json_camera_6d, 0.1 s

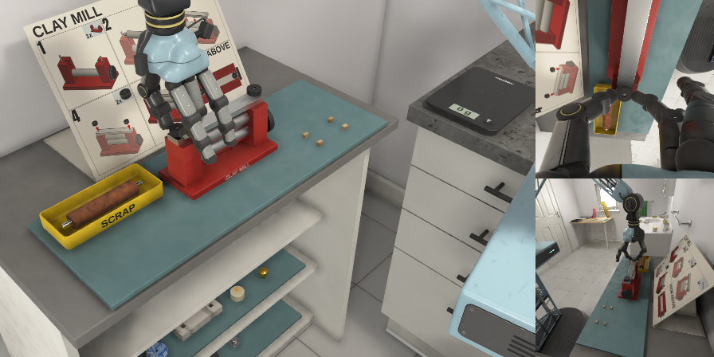R -156 -94 1038, -1 78 63, 78 40 -48, 22, tips 0 -24 175, 30 94 176, 0 21 178, -30 105 172. Camera 736, 1 -77 -63
{"arm": {"position": [-0.156, -0.094, 1.038], "rotation": [0.621, -0.489, 0.612, 0.784, 0.397, -0.478], "gripper": 0.022, "thumb": [0.000, -0.024, 0.175], "index": [0.030, 0.094, 0.176], "middle": [0.000, 0.021, 0.178], "ring": [-0.030, 0.105, 0.172]}}

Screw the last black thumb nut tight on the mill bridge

{"arm": {"position": [-0.156, -0.096, 1.039], "rotation": [0.661, -0.468, 0.586, 0.750, 0.422, -0.509], "gripper": 0.023, "thumb": [0.000, -0.025, 0.175], "index": [0.030, 0.094, 0.176], "middle": [0.000, 0.021, 0.178], "ring": [-0.030, 0.104, 0.173]}}
